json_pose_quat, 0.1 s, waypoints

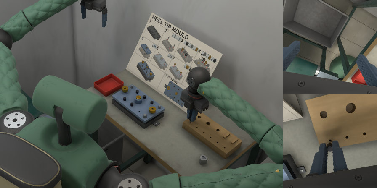R 604 -196 68, 0 0 -100, -24 -97 0, 12. L 797 453 189, 0 0 -100, 0 -100 0, 110. Camera -594 -631 1283, 65 37 -66, 54 -84 6
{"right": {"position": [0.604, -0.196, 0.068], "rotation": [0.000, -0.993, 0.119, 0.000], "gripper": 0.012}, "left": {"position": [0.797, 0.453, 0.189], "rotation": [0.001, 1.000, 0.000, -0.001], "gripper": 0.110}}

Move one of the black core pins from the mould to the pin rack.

{"right": {"position": [0.604, -0.195, 0.063], "rotation": [0.000, -0.993, 0.122, -0.001], "gripper": 0.000}, "left": {"position": [0.797, 0.452, 0.189], "rotation": [0.000, 1.000, 0.000, -0.001]}}
